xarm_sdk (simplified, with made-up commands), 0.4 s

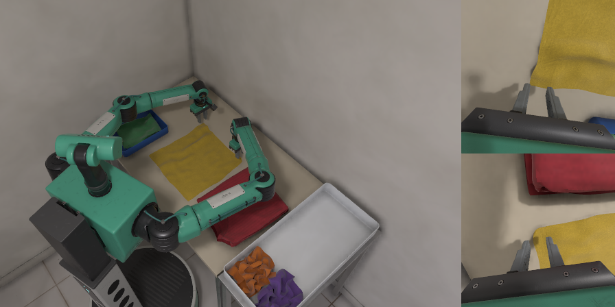R 698 -177 60, 0 0 -100, -97 23 0, 30. L 791 118 59, 0 0 -100, -95 30 0, 30. Base. Camera -299 -758 1543, 52 33 -79, 54 -84 0
right.set_servo_cartesian([698.0, -177.4, 60.0, 179.8, 0.0, -103.6])
right.set_gripper_position(230)
left.set_servo_cartesian([791.2, 117.9, 59.4, -179.9, 0.2, -107.3])
left.set_gripper_position(230)
base.move(0.0, 0.0, 0.0)

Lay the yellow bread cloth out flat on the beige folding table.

right.set_servo_cartesian([698.2, -177.1, 55.8, 179.9, 0.0, -103.6])
left.set_servo_cartesian([790.3, 117.6, 54.8, -179.8, 0.2, -107.3])
